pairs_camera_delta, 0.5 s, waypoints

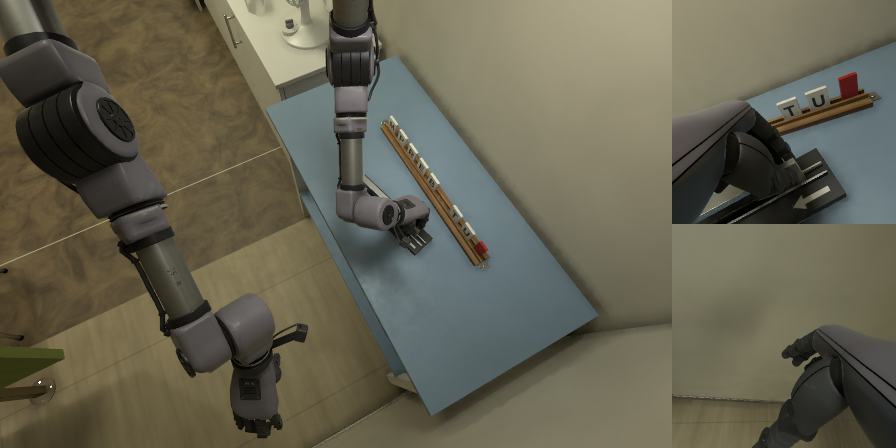R -117 319 659, 1 38 93, 1 93 -38, 96, tips 15 -12 123, 26 105 124, 5 106 125, -16 106 122, -40 102 103. L 216 13 938, 21 48 85, -76 63 -17, 4, tips 15 -37 124, 21 -56 126, 5 -56 126, -12 -43 56, -28 -40 50. Base. Camera 939, -1 -38 -93

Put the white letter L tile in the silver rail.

L: position x=+0 y=+1 z=-2 grip=+10 thumb thumb_x=+0 thumb_y=+6 thumb_z=+0 index index_x=+1 index_y=-7 index_z=-1 middle middle_x=+0 middle_y=-7 middle_z=+0 ring ring_x=+0 ring_y=+1 ring_z=+2 little little_x=+0 little_y=+1 little_z=+1 | base forward=+0 left=+0 turn_left=+0.0
